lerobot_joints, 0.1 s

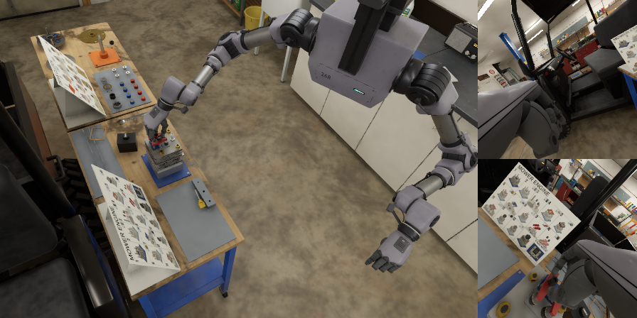R joints -16 54 100 36 -47 28, 431 -552 221, -1 -1 -100, 98 -21 -1, 11, tips 15 28 124, 22 65 125, 5 43 74, -11 40 66, -27 37 60. L joints -25 42 124 23 -36 24, 435 359 280, 32 -14 -94, -94 9 -34, 0, tips 21 -44 80, 20 -47 125, 5 -44 74, -11 -40 66, -27 -37 60. Torso joints 676. Base. Camera 1036 167 1256, -55 -30 -78, -57 81 9
{"right_j1.pos": -15.5, "right_j2.pos": 54.5, "right_j3.pos": 99.8, "right_j4.pos": 35.9, "right_j5.pos": -47.2, "right_j6.pos": 27.8, "right_grip.pos": 12, "right_thumb_x.pos": 15.0, "right_thumb_y.pos": 28.2, "right_thumb_z.pos": 124.1, "right_index_x.pos": 22.1, "right_index_y.pos": 65.2, "right_index_z.pos": 125.3, "right_middle_x.pos": 5.0, "right_middle_y.pos": 43.4, "right_middle_z.pos": 74.1, "right_ring_x.pos": -11.3, "right_ring_y.pos": 39.9, "right_ring_z.pos": 66.0, "right_little_x.pos": -27.0, "right_little_y.pos": 37.4, "right_little_z.pos": 59.6, "left_j1.pos": -24.7, "left_j2.pos": 41.9, "left_j3.pos": 123.8, "left_j4.pos": 23.0, "left_j5.pos": -35.9, "left_j6.pos": 24.4, "left_grip.pos": 0, "left_thumb_x.pos": 21.1, "left_thumb_y.pos": -44.3, "left_thumb_z.pos": 80.3, "left_index_x.pos": 20.4, "left_index_y.pos": -47.4, "left_index_z.pos": 124.6, "left_middle_x.pos": 5.0, "left_middle_y.pos": -43.5, "left_middle_z.pos": 74.1, "left_ring_x.pos": -11.3, "left_ring_y.pos": -40.2, "left_ring_z.pos": 66.1, "left_little_x.pos": -26.9, "left_little_y.pos": -37.2, "left_little_z.pos": 59.9, "t1.pos": 675.9, "forward.pos": 0.0, "left.pos": 0.0, "turn_left.pos": 0.0}

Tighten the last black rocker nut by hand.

{"right_j1.pos": -14.3, "right_j2.pos": 60.2, "right_j3.pos": 95.6, "right_j4.pos": 62.6, "right_j5.pos": -42.2, "right_j6.pos": -5.7, "right_grip.pos": 12, "right_thumb_x.pos": 14.8, "right_thumb_y.pos": 28.1, "right_thumb_z.pos": 124.1, "right_index_x.pos": 22.6, "right_index_y.pos": 65.2, "right_index_z.pos": 125.3, "right_middle_x.pos": 5.0, "right_middle_y.pos": 43.4, "right_middle_z.pos": 74.6, "right_ring_x.pos": -11.3, "right_ring_y.pos": 39.9, "right_ring_z.pos": 66.4, "right_little_x.pos": -27.0, "right_little_y.pos": 37.4, "right_little_z.pos": 60.3, "left_j1.pos": -24.6, "left_j2.pos": 41.9, "left_j3.pos": 123.8, "left_j4.pos": 22.9, "left_j5.pos": -35.9, "left_j6.pos": 24.4, "left_grip.pos": 0, "left_thumb_x.pos": 21.1, "left_thumb_y.pos": -44.8, "left_thumb_z.pos": 80.7, "left_index_x.pos": 20.5, "left_index_y.pos": -47.3, "left_index_z.pos": 125.0, "left_middle_x.pos": 5.0, "left_middle_y.pos": -43.5, "left_middle_z.pos": 74.0, "left_ring_x.pos": -11.3, "left_ring_y.pos": -40.2, "left_ring_z.pos": 66.0, "left_little_x.pos": -27.0, "left_little_y.pos": -37.2, "left_little_z.pos": 59.8, "t1.pos": 675.9, "forward.pos": 0.2, "left.pos": -0.1, "turn_left.pos": 0.0}
